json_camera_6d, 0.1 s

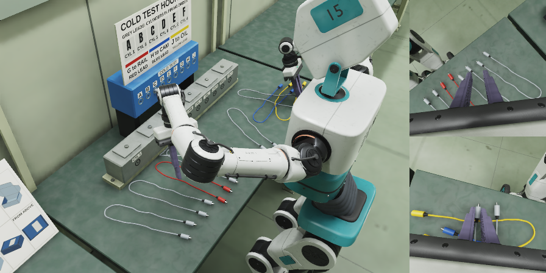R 448 -190 1786, 36 80 48, -46 60 -66, 14. L -66 115 1204, 15 91 38, -90 28 -33, 27. Base. Camera 1103, 1 -73 -68
{"right": {"position": [0.448, -0.190, 1.786], "rotation": [0.813, -0.014, -0.582, -0.460, 0.596, -0.658], "gripper": 0.014}, "left": {"position": [-0.066, 0.115, 1.204], "rotation": [0.410, 0.298, -0.862, -0.900, 0.283, -0.330], "gripper": 0.027}, "base": [0.000, 0.000, 0.000]}

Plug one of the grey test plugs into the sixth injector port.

{"right": {"position": [0.451, -0.224, 1.779], "rotation": [0.747, 0.059, -0.662, -0.579, 0.545, -0.606], "gripper": 0.000}, "left": {"position": [-0.066, 0.115, 1.204], "rotation": [0.410, 0.298, -0.862, -0.900, 0.283, -0.330], "gripper": 0.027}, "base": [0.000, 0.000, 0.000]}
